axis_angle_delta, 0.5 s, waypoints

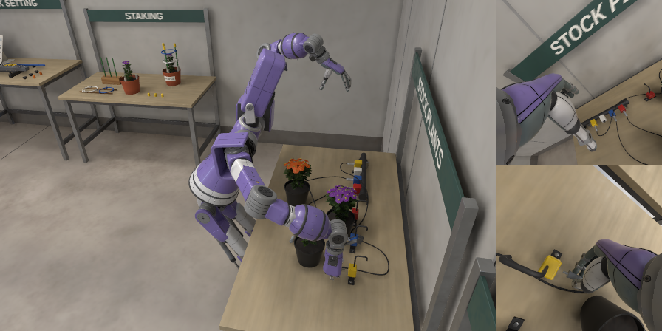R 484 -421 51, 4 62 -79, -12 -78 -62, 9, tips 15 35 124, 24 58 126, 6 59 125, -10 43 55. L 431 222 526, 0 0 -100, -100 0 0, 96, tips 15 12 123, 21 -106 124, 4 -106 125, -13 -107 122. Base. Camera 430 -1521 1231, -20 82 -54, 98 20 -5

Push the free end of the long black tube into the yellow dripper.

right position: 1.5 0.1 0.2; rotation: -0.05 -0.93 -0.37 1.8; gripper: 0.0; thumb: 0.2 1.4 -0.5; index: -0.2 -0.9 -0.3; middle: -0.1 -0.7 -0.3; ring: 0.0 0.0 0.0
left position: 0.0 0.0 0.1; rotation: -0.57 0.36 0.73 0.1
base: 0.0 0.0 0.0
